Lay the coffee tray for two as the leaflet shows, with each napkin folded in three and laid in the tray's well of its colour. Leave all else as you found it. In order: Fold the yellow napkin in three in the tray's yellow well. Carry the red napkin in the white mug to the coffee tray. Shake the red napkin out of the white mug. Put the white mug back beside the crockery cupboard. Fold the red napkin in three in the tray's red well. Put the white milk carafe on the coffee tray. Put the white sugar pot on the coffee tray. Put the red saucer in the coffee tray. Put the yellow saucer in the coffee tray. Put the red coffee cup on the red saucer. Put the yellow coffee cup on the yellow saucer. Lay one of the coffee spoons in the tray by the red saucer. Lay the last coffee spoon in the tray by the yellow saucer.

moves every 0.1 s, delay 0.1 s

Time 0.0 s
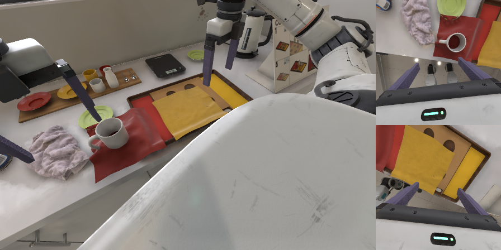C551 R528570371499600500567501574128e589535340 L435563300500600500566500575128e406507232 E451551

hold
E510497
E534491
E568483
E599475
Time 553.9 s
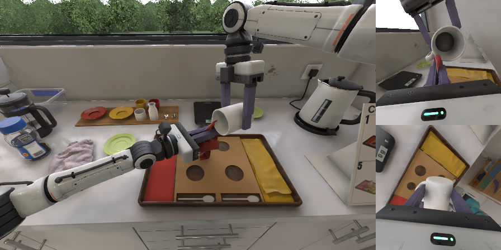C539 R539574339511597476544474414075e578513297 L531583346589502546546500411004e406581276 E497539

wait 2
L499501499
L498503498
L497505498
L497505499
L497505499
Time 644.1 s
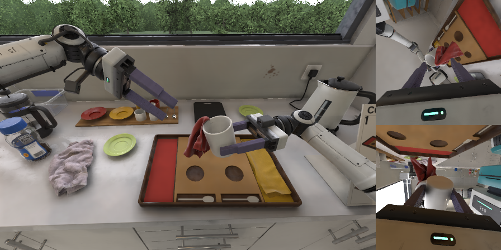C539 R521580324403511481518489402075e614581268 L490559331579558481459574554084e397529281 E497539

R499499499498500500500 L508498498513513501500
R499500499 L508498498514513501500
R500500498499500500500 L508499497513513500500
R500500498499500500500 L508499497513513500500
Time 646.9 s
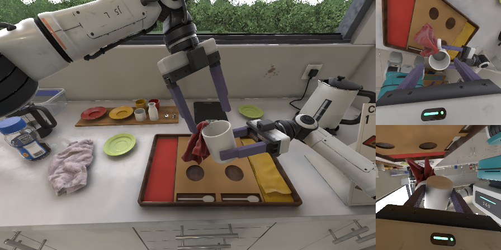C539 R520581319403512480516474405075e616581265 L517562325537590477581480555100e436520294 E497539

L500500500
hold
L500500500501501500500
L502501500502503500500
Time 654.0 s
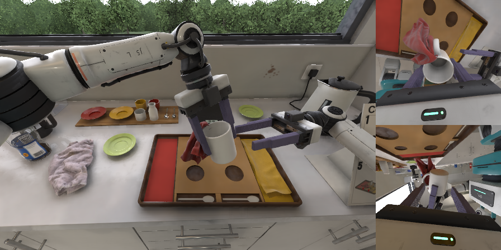C539 R541576325402511481516474405085e621575265 L524580321536591478583480552078e437527295 E497539

hold
L499499501500498501500
R500502499501500499500 L498498501500495502500
R500503499 L497498502500491503500
R501504500502500498495 L496498504500488504500
R501504500502500498500 L495497505499486505500
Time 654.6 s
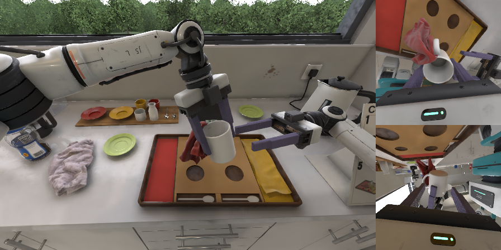C539 R541577324403512481516475405085e621575264 L523579322535592481578483560078e436525295 E497539

R501504499502501498500 L494496506499485506500
R500504499502501498500 L494497505500484506500
R500504499 L494496505500484505500
R501505500502500498500 L494496505500485505500
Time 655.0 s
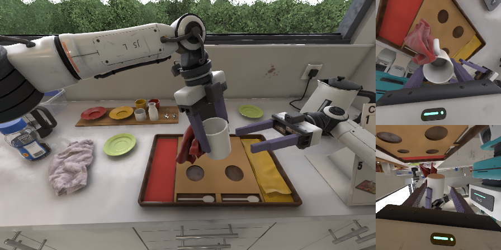C539 R541578324403516482514477404080e622575263 L521578324530595488563490577078e436521294 E497539

R501505500502500498496 L494496505499485505500
R501504500502501498500 L494497504499485506500
R500504500502501498500 L494497505500485506500
R501504499 L494497505500485506500
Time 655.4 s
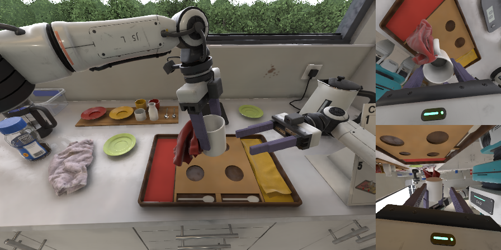C539 R541581324403519483513480403076e622574263 L518577326524597493545495589078e437517293 E497539

R501505499502500499500 L494497504500485505500
R501505500502501498500 L494496504500485505500
R500504499502501498496 L494496504499485506500
R500504499502500498500 L495496504499484506500
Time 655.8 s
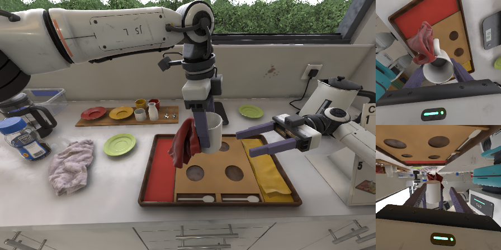C539 R542583324404522485511482402076e623574261 L515576328517599498523498597078e440513291 E497539

R501505500502500498500 L495497504500484506500e509490495
R501505500502501498506 L494497504500485506500e509491495
R501505499 L494497503500485505500e510493496
R501505499501500498500 L494497503499485505500e510495497
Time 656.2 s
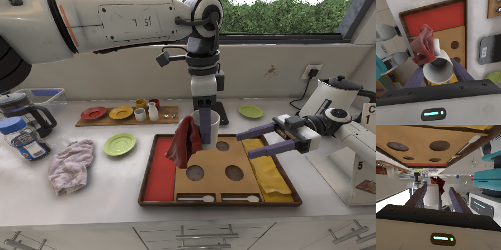C539 R542585324404525486510485402072e624574261 L513575329508600500499500600078e444510290 E497539

R500505500502500498496 L494497504499485506500
R500504500502500498500 L495498504500485505500
R501505500502501498500 L496498503500484503500
R501505500502501498500 L496497503500484501500
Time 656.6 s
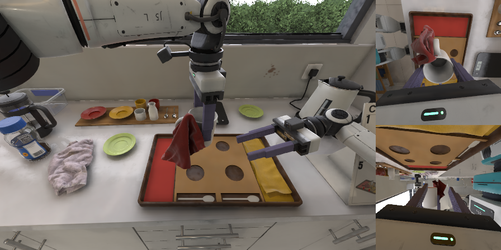C539 R541584325405528487509487401068e623571261 L509572332501600500476500597078e447506290 E497539

R500505499502500499500 L496498503500484500500
R500506499502500499500 L496498503500484500500
R501506500502501498496 L497498503500484500500
R501506500502501498500 L497498503500484500500
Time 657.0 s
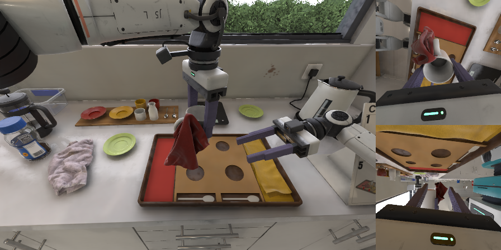C539 R541587325405530489508490401068e623571260 L508571333501600500453501588078e447505290 E497539

R501506500502500498500 L497499502500484500500
R501506500501500498500 L497499502500483500500
R501506499501501498500 L497499503500483500500
R501506499502501498500 L497499503500484500500
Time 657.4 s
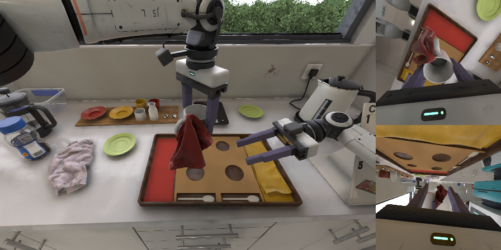C539 R542590325406533491507492401064e624571259 L506571334501600500432501573078e446505290 E497539

R501505500502500499496 L498499502500484501500
R500506500502500499500 L497498503500484501500
R500507499502501498500 L497498503500484500500
R501506499502501498500 L497499502500484500500
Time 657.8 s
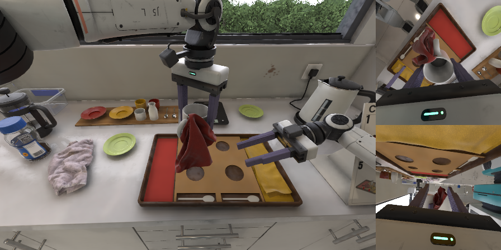C539 R542592325407536492506495400060e624571257 L505571336500600500416500554078e447504289 E497539

R501505500502500498500e502496498 L497499502500484500500
R501506500502500498500 L497499502500484500500
R501506500502501498496 L497499503500484500500
R500506499 L497499502500484500500
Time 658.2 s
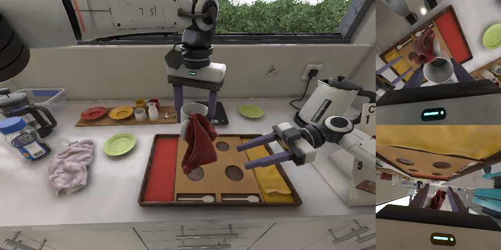C539 R544597323408539494506498400060e627573256 L505573336501600500405500531078e448506288 E497539

R500506500501500499500 L498499502500484500500
R501506500502500498506 L497499502500484500500
R501505500502501498500 L497498502500486500500e502496497
R501503499 L498498502500490500500e502496497
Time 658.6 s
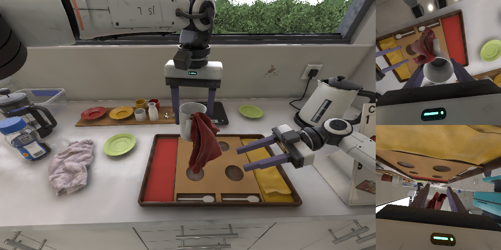C539 R544600324409541495505500400056e627573255 L504573337501600500400501507078e448505287 E497539

R501502499501500499500 L500498501500493500500
hold
hold
hold
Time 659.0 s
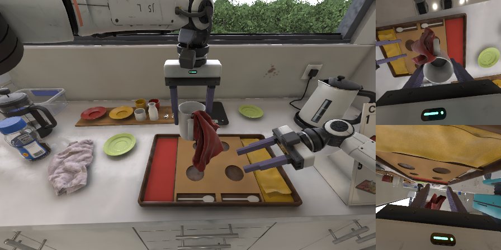C539 R544601323409542496505501400056e627572255 L504573337501600500400501498078e448504287 E497539

R500500500
hold
hold
hold
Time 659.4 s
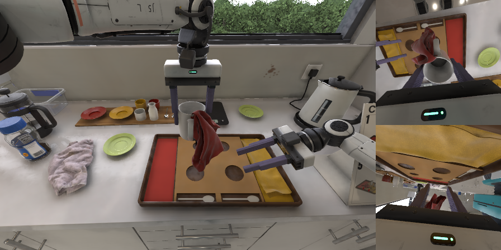C539 R544601323409542496505501400056e627572255 L504573337501600500400501499078e448504287 E497539

hold
hold
hold
hold
L499499499500498500500
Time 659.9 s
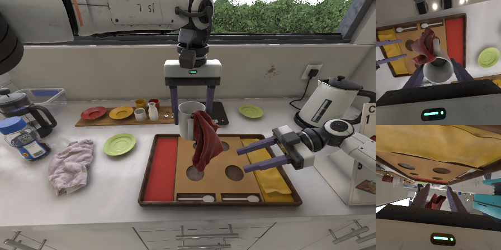C539 R544601323409542496505501400056e627572255 L504573337501600500400501499078e448504287 E497539

L499500499500495500500
L499499499500492500500
L500499499500490500500
L499499499500488500500
